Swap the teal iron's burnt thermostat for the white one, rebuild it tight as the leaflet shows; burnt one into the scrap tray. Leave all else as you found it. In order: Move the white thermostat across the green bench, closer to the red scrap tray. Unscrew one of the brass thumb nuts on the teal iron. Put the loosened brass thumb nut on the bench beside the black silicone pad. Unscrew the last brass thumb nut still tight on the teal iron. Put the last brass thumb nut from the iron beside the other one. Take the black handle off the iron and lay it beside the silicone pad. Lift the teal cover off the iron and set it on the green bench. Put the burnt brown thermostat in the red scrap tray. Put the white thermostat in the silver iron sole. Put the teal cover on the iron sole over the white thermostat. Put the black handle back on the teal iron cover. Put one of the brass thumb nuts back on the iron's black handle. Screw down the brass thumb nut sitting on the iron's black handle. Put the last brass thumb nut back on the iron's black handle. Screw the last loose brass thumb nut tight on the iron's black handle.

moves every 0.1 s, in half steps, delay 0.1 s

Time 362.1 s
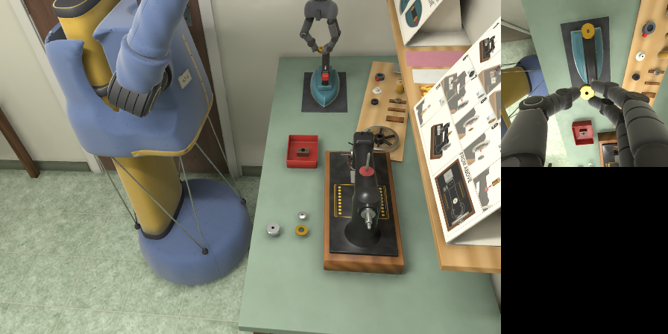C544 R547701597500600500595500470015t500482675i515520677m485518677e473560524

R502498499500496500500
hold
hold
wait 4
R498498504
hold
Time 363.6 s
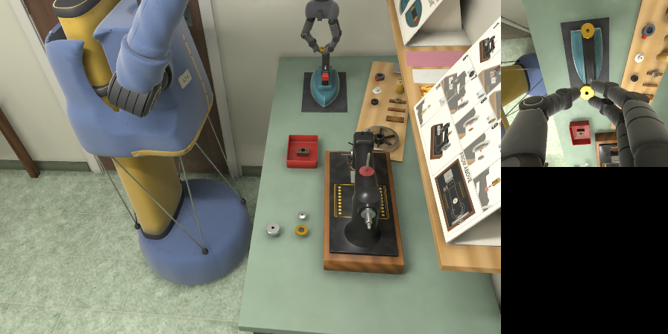C544 R548702597500600500596500471015t500482675i515520677m485518677e474561524

R499528498
R500532496
R500530496
R499526498
R497522499
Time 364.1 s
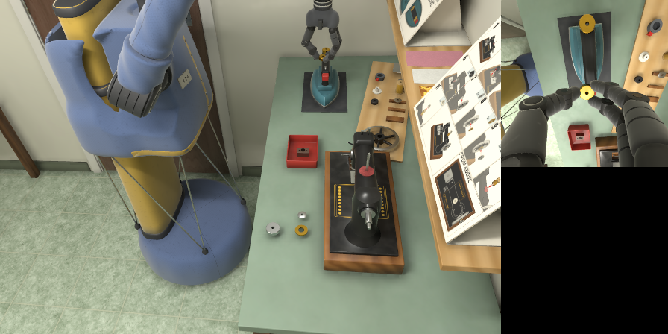C544 R548710595500600500596500471015t500482675i515520677m485518677e479563524

R498518501
R498516501
R498514501
R499512503
R499510503
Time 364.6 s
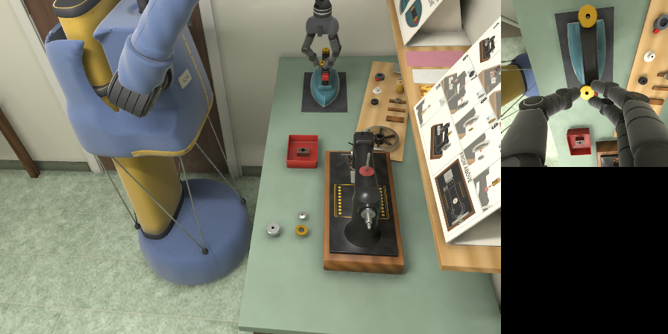C544 R548715595500600500596500471015t500482675i515520677m485518677e481565525

R498510504
R497510502
hold
hold
Rt500520491i500482493m500486495
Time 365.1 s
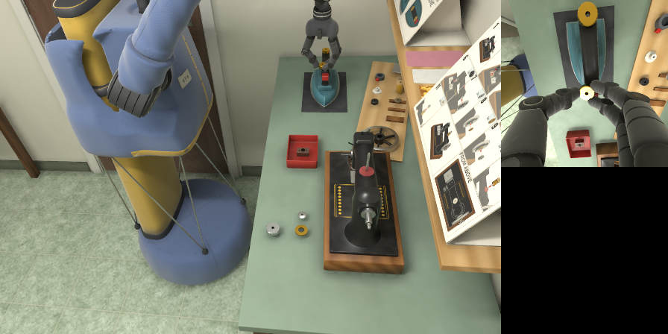C544 R548716595501600500596500471014t500481675i515519676m485517676e482566525

hold
Rt500521490i500481493
hold
R498506504500526500500e514508496
R499506506500566500500
R500506504501594502500
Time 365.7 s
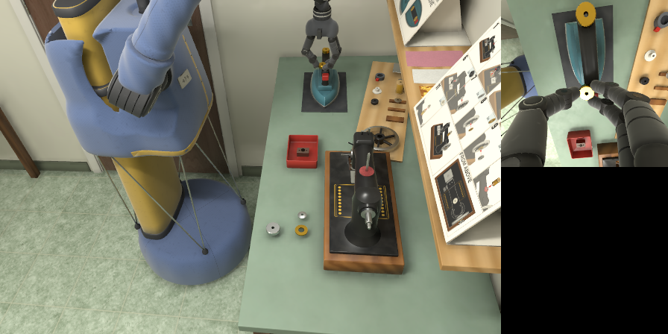C544 R548717595501600500591499458014t500481675i515519676m485517676e484567523

R499504503501602502500e536530468
R499504503499604503500
R499504503498604501500t500522489
R501504502500602500500e536532470
R500506500500602500500m500486494
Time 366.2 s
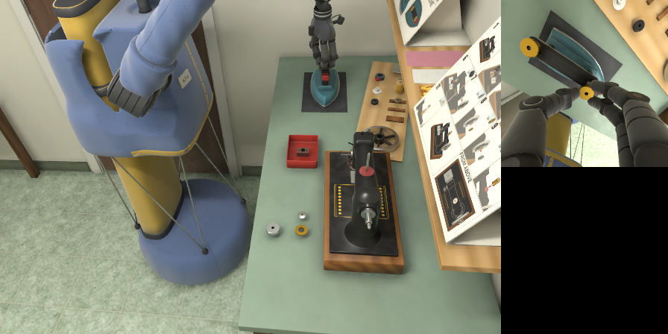C544 R549717596501600500521500402014t500481675i515519676m485517677e492574514

R500504500498604501500t500522490i500480493m500484494
R500504500499604503500t500523489i500479492m500484493e534534476
R500504500501604502500t500524489m500483493
R500504500500604500500t500523489
R499504498498602501500e530536481
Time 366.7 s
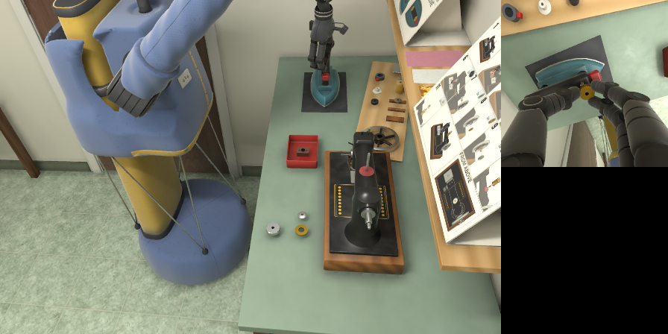C544 R549717595500600501432501426014t500482674i515520677m485517677e500582506

R499504498498602501500
R499504498498604501500e528536480
R499504498498604501500
R499504498498604501500e529536482
R497504499500604500500
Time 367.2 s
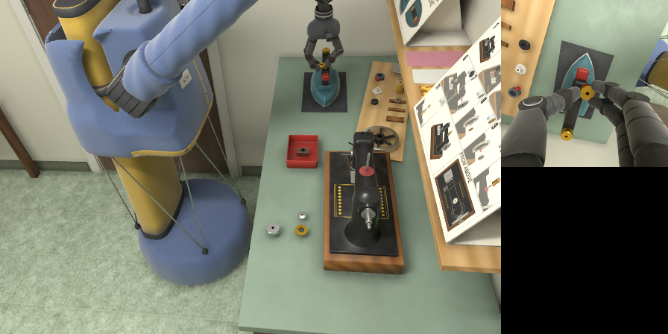C544 R550717595500600500401500512014t500483674i515520677m485517677e506590500

R497502499500602500500e524534482
R496502498499602503500t500522490i500477490
R497500499498600501500e522532486
R497498502500598500500
R495496503500596500500e519528488
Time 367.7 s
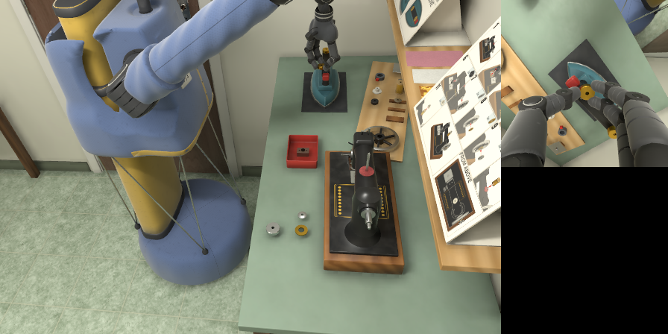C544 R549717594500600500451500587014t500482674i515520677m485517677e512599495

R497498502500596500500
R497498502498596501500e516528492
R497498502498596501500
R497500502500598500500t500521490i500478491m500484493e516528492
R497500502500598500500
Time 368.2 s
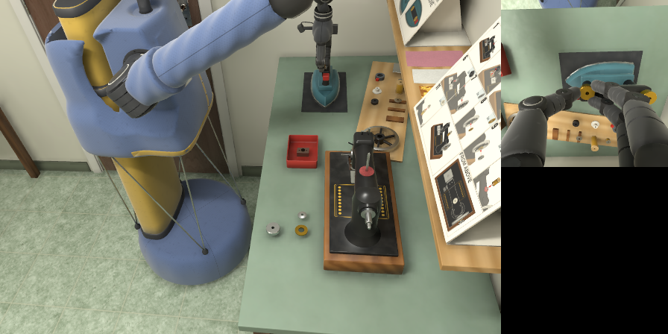C544 R548717595500600500539500592014t500483674i515520677m485517677e516606493

R497500499498596501500
R496502498498596501500m500482493e516528495
R496506498498570501500t500522490i500476490m500481493
R496506493498530501500t500523489i500477491m500479492
hold
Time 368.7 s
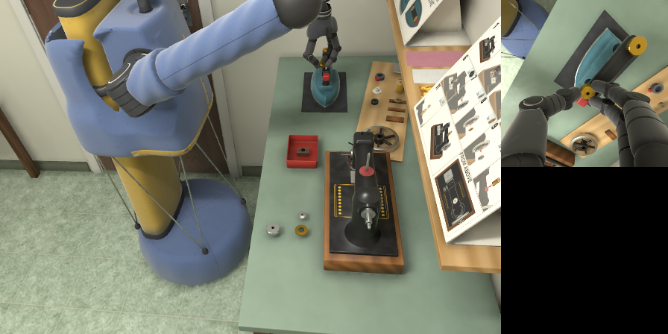C544 R548716596501600501591499541014t500483674i515521677m485519677e519610492

R497508492
Rt500520490i500479492m500481492
Rt500509496i500490497m500491497e499498503
R498504494t500499500i500500501m500501500e493486504
R498504494498492501500t500498500i500501500m500502500e485472510
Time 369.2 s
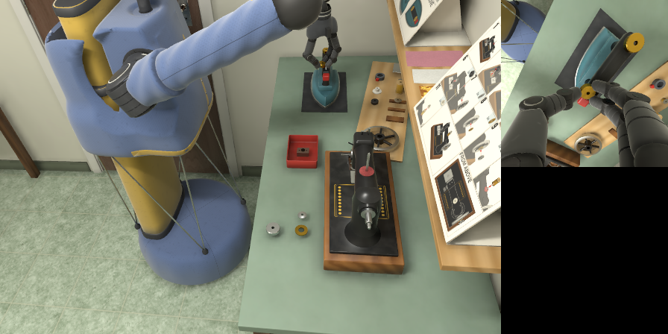C544 R548716596501600501591499541016t500483674i515522678m485520677e518609492

R498502497498478501500t500498500i500502500m500503500e483470511
R500498500498470501500t500498499i500503499m500504500
R499496503500466500500t500493501i500506500m500508501
R498496501500448500500t500490502i500506500m500508501
R497494499500424500500i500503500m500505501e487478506
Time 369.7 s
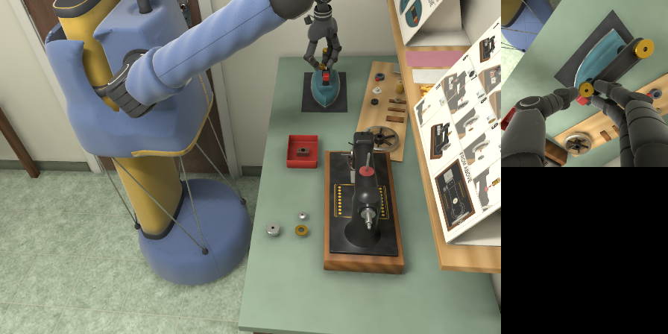C544 R548717595500600500579499561029t500476675i515528678m485526678e515603493

R498494501500408500500
R499496503500402500500e482472513
R502498503500402500500
R501498502500406500500
R501496502500412500500e494490506
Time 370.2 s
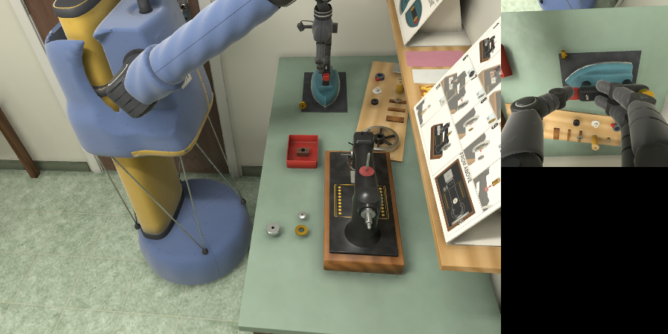C544 R548716594500600500505500600037t500470676i515530678m485530678e510596496

R501498502500414500500
R501498502500408500500
R499498503500402500500e484474515
R499498506499400498500
R499498506499400498500
